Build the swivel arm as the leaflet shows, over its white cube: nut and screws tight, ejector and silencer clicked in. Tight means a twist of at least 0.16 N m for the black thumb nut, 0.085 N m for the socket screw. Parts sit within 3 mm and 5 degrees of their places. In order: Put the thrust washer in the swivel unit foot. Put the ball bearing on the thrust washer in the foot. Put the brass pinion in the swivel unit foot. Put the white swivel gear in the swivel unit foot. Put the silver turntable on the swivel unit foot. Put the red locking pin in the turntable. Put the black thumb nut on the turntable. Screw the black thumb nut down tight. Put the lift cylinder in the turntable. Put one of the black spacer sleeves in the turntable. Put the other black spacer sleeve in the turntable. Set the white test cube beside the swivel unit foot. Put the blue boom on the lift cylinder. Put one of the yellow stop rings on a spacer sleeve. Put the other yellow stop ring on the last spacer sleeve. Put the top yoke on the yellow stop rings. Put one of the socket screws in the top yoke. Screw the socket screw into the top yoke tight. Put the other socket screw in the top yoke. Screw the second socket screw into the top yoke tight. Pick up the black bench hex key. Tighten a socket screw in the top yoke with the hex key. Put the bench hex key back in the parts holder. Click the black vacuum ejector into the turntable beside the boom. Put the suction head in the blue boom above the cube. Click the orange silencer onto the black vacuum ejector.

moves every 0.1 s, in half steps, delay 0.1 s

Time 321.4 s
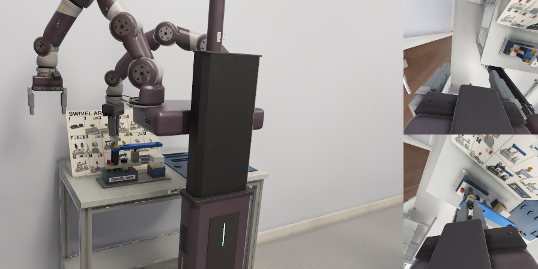C513 R414591599500600500513500599015e465486600 L365565558500600499586500551094e411454554

R502498499500390500500
R502498499500392500500
R504498499500390500500
R504498499500390500500
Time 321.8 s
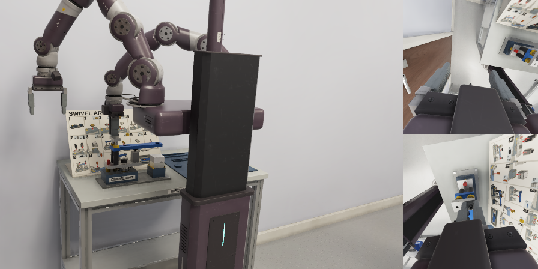C513 R414591599501600500436501577015e465486600 L365565558500600499586500551094e411454554

R502498499498390501500
R503500501498392501500
R503498501500390500500e494496500 Le499502498
R502498499501390502500
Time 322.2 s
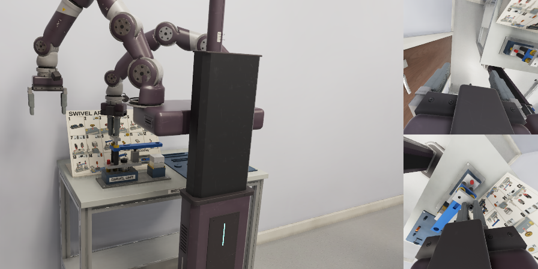C513 R414591599501600499400501493015e464486600 L366565558500600499586500551094e411454554

R504500499500390500500
R504498499500392500500
R504498499498396501500
R504498499498414501500
